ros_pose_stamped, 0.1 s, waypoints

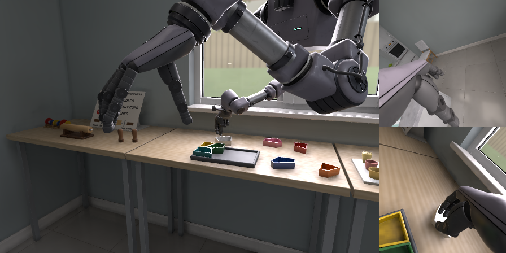R 165 -443 80, 3 5 -100, -3 -100 -5, 18, tips 15 30 124, 22 64 125, 5 63 125, -11 41 65, -27 38 59. L 593 425 352, 0 0 -100, -100 0 0, 96, tips 15 12 123, 26 -105 124, 5 -106 125, -16 -106 122, -40 -102 103. Base. Camera 614 804 429, -21 -95 -23, -98 22 -1
right_pose: {position: {x: 0.1652, y: -0.4431, z: 0.0799}, orientation: {x: -1.000, y: 0.016, z: -0.014, w: 0.023}}
right_gripper: {position: 0.0181}
right_thumb: {thumb_x: 0.0147, thumb_y: 0.0304, thumb_z: 0.1241}
right_index: {index_x: 0.0219, index_y: 0.0636, index_z: 0.1251}
right_middle: {middle_x: 0.0050, middle_y: 0.0635, middle_z: 0.1248}
right_ring: {ring_x: -0.0114, ring_y: 0.0405, ring_z: 0.0655}
right_little: {little_x: -0.0271, little_y: 0.0376, little_z: 0.0591}
left_pose: {position: {x: 0.5926, y: 0.4245, z: 0.3522}, orientation: {x: 0.707, y: -0.707, z: 0.000, w: 0.001}}
left_gripper: {position: 0.0960}
left_thumb: {thumb_x: 0.0150, thumb_y: 0.0120, thumb_z: 0.1231}
left_index: {index_x: 0.0259, index_y: -0.1054, index_z: 0.1244}
left_middle: {middle_x: 0.0050, middle_y: -0.1062, middle_z: 0.1253}
left_ring: {ring_x: -0.0161, ring_y: -0.1063, ring_z: 0.1217}
left_little: {little_x: -0.0397, little_y: -0.1020, little_z: 0.1032}
base: {forward: 0.0000, left: 0.0000, turn_left: 0.000}

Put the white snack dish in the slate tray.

right_pose: {position: {x: 0.1612, y: -0.4539, z: 0.0804}, orientation: {x: -0.999, y: -0.028, z: -0.013, w: 0.020}}
right_thumb: {thumb_x: 0.0148, thumb_y: 0.0303, thumb_z: 0.1240}
right_index: {index_x: 0.0217, index_y: 0.0636, index_z: 0.1251}
right_ring: {ring_x: -0.0115, ring_y: 0.0406, ring_z: 0.0655}
right_little: {little_x: -0.0271, little_y: 0.0376, little_z: 0.0592}
left_pose: {position: {x: 0.5928, y: 0.4247, z: 0.3520}, orientation: {x: 0.707, y: -0.707, z: 0.000, w: 0.000}}
base: {forward: 0.0002, left: 0.0002, turn_left: 0.000}
